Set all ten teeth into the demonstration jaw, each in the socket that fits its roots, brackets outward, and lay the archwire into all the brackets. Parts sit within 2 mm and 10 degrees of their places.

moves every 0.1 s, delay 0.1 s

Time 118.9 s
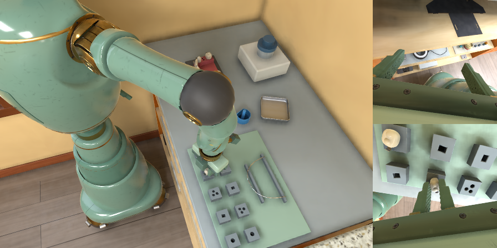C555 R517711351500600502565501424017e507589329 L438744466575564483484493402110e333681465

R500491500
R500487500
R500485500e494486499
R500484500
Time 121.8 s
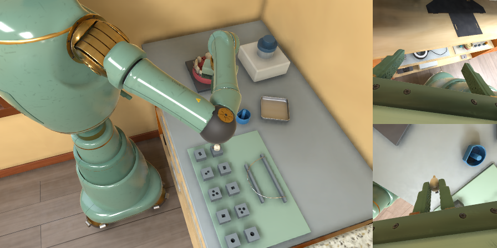C555 R528691425499600502596502473017e517642355 L438745466575564483484493402110e333682465

R499502550500489499500
R499502549500489499500
R499503544500490499500
R500506539500491499500e494513540
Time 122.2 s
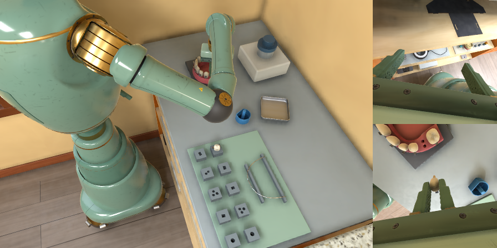C555 R527692446499600502599502490017e518649377 L438745466575564483484493402110e333682465

R501510531501493499500
R501514522501495500500
R501517511501497500500
R500517503
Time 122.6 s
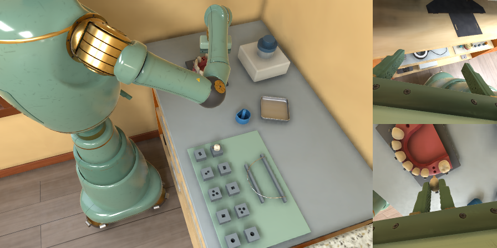C555 R527696459498600502600502500017e514654388 L438745466575564483484493402110e333681465

R500513500500500499500
R500508499
R500504499
hold
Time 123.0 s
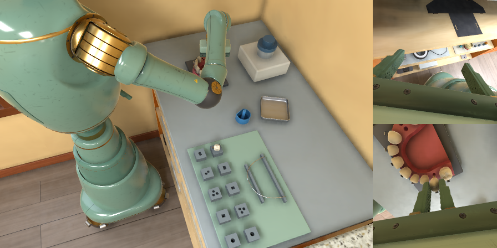C555 R527701459499600502600501500017e513656388 L438744466575564483484493402110e333681465

hold
hold
R499502500
R499504500
R500506500
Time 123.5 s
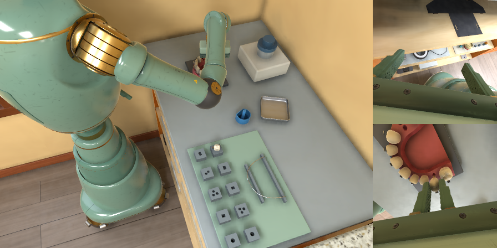C555 R527702459499600502600501500017e512656388 L438745466575564483484493402110e333681465

R500505500
R499504500
R499502499
R499501499
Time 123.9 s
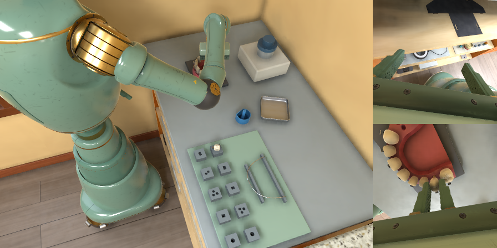C555 R527704459499600502600501500017e512657388 L438745466575564483484493402110e333681465

R500500500
hold
hold
R500500500500500500515
R500500500500500500506
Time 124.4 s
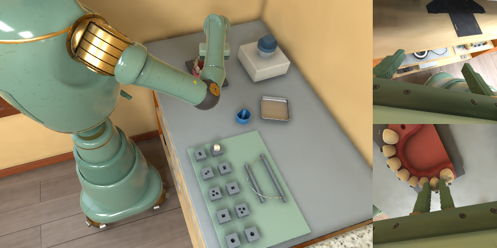C555 R527705459499600502600501500017e512657388 L438745466575564483484493402110e333681465

hold
hold
R499499499
hold
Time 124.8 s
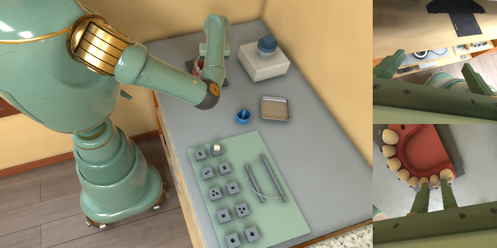C555 R527705459499600502600501500023e512657388 L438745466575564483484493402110e333681465

hold
R500500500
hold
R500499500
R500494499500499500500
R500489497500498500500
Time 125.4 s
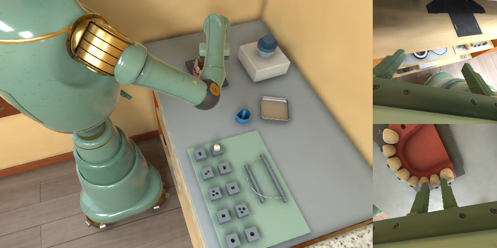C555 R527704459499600502600501500023e512657388 L438745466575564483484493402110e333681465

R500487491500495500500
R500489484500492500505
R500492477500489500500
R500495472500486500500e501497473
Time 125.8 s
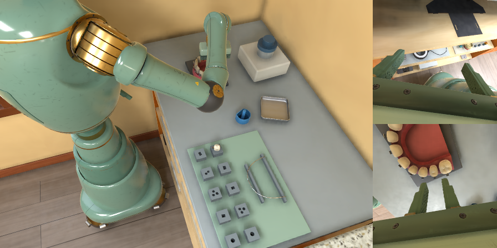C555 R527699453499600502599501512028e514654381 L438745466575564483484493402110e333681465

R500497470500484500500
R500498468500483500500
R500498467499482500500
R500498467499482500505
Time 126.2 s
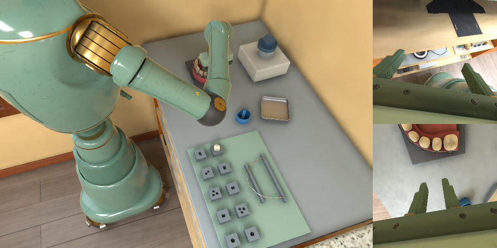C555 R527698439499600502593500537028e515652367 L438744466575564483484493402110e333681465

R499499468500483501500
R499500467500483501504e495490468
R500500467499483500500
R500499467499482500500
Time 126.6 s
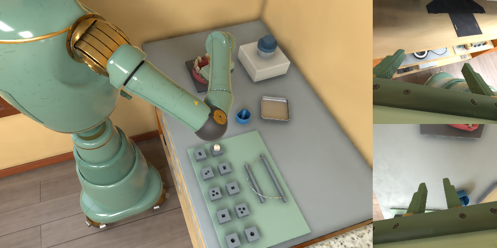C555 R526698426498600501580501560032e513647353 L438744466575564483484493402110e333681465

R500499468500482500500
R500499467500483500500
R499499466499483500500e495472471
R499499468499483501504
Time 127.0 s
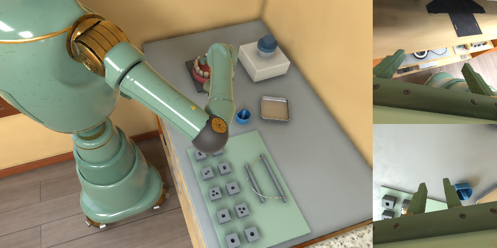C555 R526697411498600500561501579032e511636339 L438744466575564483484493402110e333681465

R500499473500486501500
R500499478500489500497e503459487
R500499483500490500500e501469491
R499499482500488500500e488498485
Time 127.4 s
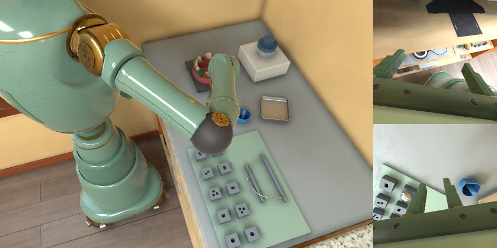C555 R526697402498600500545501589033e511621332 L438744466575564483484493402110e333681465

R499500474500485500500
R499502466499484500500
R498502464499483500500
R497503466499483500500
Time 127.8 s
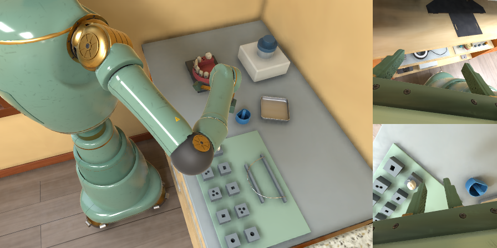C555 R525697389498600500523500597033e497631322 L438744466575564483484493402110e333682465

R497504469499484500500
R497507473499486500500
R498511479499489500500
R499514486499493500500
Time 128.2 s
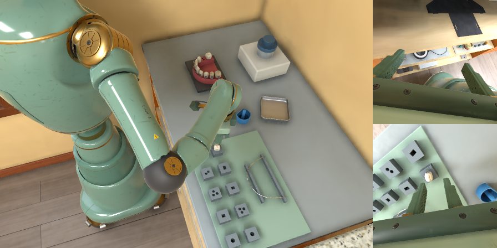C555 R524700377498600499501501600033e485636316 L438744466575564483484493402110e333682465

R500514494
R501510499500499500500
R500505500
hold
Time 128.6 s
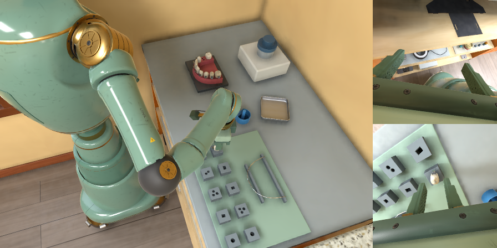C555 R524705376498600499498501600033e483638316 L438745466575564483484493402110e333682465

hold
hold
R500504500500502500503
R500509500500504500495
R500511500500505500500
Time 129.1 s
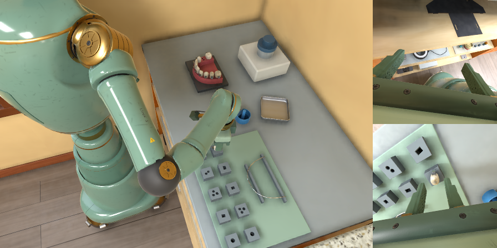C555 R524706376498600499500501600035e483639317 L438744466575564483484493402110e333682465

R500510500500505500500
R500508500
R500506499500502499500
R500503499
